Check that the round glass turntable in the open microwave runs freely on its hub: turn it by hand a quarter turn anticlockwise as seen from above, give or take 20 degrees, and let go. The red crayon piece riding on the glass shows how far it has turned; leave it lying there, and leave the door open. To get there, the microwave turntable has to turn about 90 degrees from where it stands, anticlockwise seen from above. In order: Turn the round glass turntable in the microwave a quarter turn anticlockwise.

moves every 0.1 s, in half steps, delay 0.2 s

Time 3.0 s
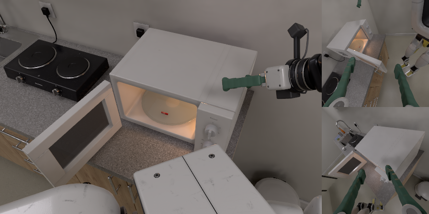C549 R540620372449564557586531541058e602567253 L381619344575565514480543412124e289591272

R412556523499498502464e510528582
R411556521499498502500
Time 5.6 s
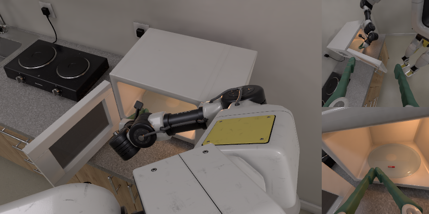C549 R474691411514548587599502483000e545623353 L381619344575565514480543412124e289591272

R499500509501500498500
R498502522504502498500
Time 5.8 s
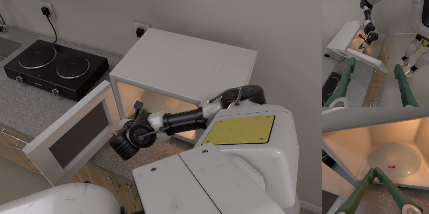C549 R474691411514548587599502483000e545623353 L381619344575565514480543412124e289591272

R495506542507504497500
R493512555507506497500
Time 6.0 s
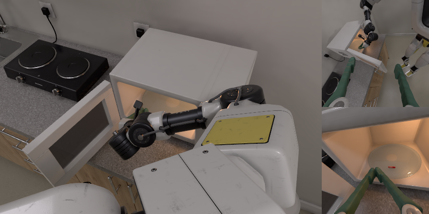C549 R474691412514547587599502483000e544623353 L381619344575565514480543412124e289591272

R496520559507508497500
R502528553505510496500
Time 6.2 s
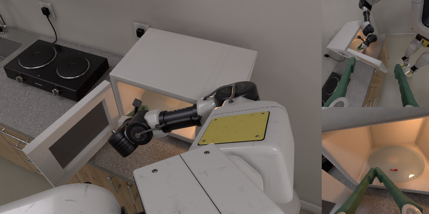C549 R473692417516545588598501481000e541622355 L381619344575565514480543412124e289591272

R512530541505514496500
R521532527504516498500
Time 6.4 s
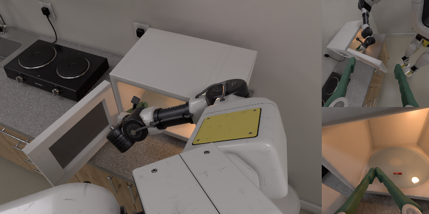C549 R473695423520542588598500478000e536622357 L381619344575565514480543412124e289591272

R520532513502512501500
R513526506500508500500
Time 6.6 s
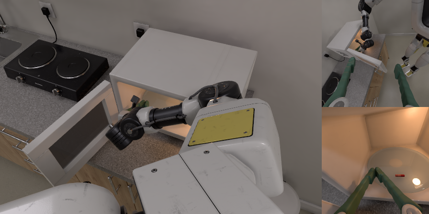C549 R474698428525540588596499472000e532624357 L381619344575565514480543412124e289591272

R506520502500504500500
R501516498
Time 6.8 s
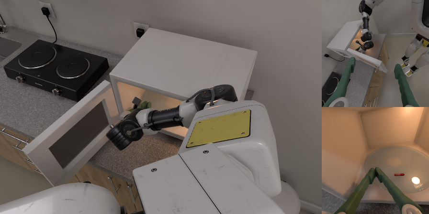C549 R476701429529540587595500469000e530626357 L381619344575565514480543412124e289591272

R503510492
R509504486497502501500
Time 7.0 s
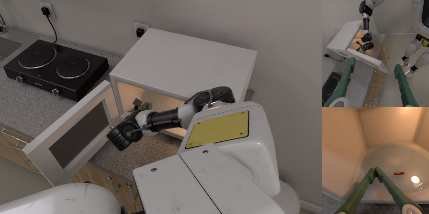C549 R477703429530540587594500467000e529627356 L381619344575565514480543412124e289591272

R517504473
R524504463496504502500
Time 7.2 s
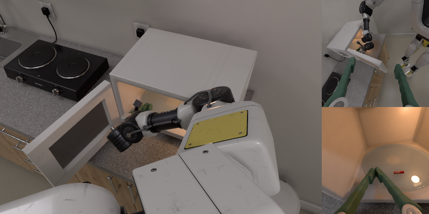C549 R477704428530540587594500467000e528627356 L381619344575565514480543412124e289591272

R534504458496504502500
R541504457496504500500
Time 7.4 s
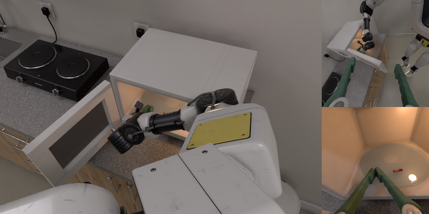C549 R479704425531541586594500466000e530628356 L381619344575565514480543412124e289591272

R546504461496504500500
R550504466497506501500
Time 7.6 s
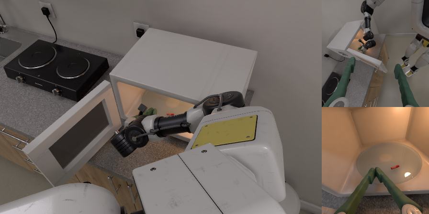C549 R483704421532542585594500465000e535629354 L381619344575565514480543412124e289591272

R555504473499506502500
R558504480500506500500
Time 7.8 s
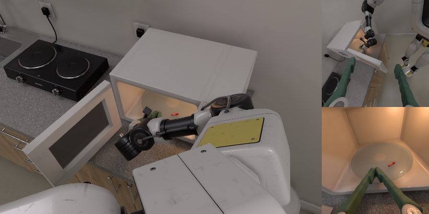C549 R488704417533543584593500463000e539629352 L381619344575565514480543412124e289591272

R561504486501506498500
R562504492501508498500
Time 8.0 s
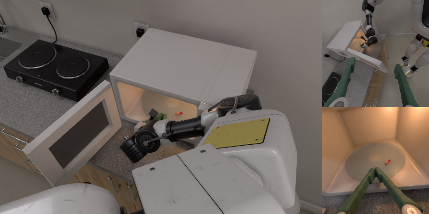C549 R494704414535543583592500461000e544629351 L381619344575565514480543412124e289591272

R560504498504508498500
R559504504505508496500
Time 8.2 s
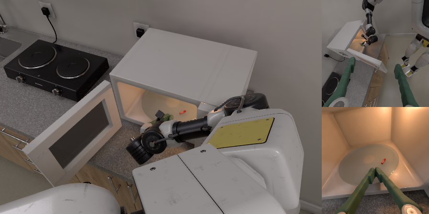C549 R500704413537543583591500459000e548627350 L381619344575565514480543412124e289591272

R555504511505506496500
R551504513505506496500
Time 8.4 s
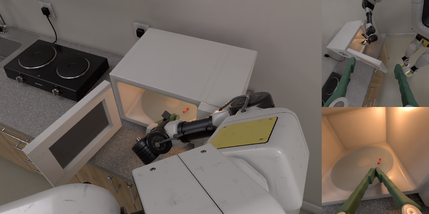C549 R506703413540541582590500457000e550625349 L381619344575565514480543412124e289591272

R536504514504504498500
R524504511
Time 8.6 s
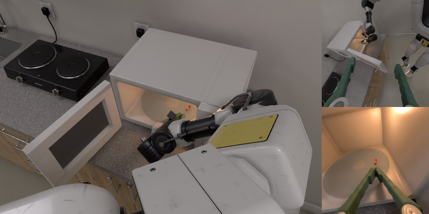C549 R511703414542538582589500455000e552624349 L381619344575565514480543412124e289591272

hold
hold
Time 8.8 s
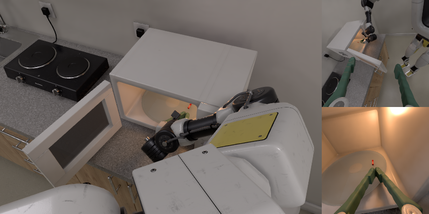C549 R515703415543537582589500454000e552622350 L381619344575565514480543412124e289591272

hold
R502492501
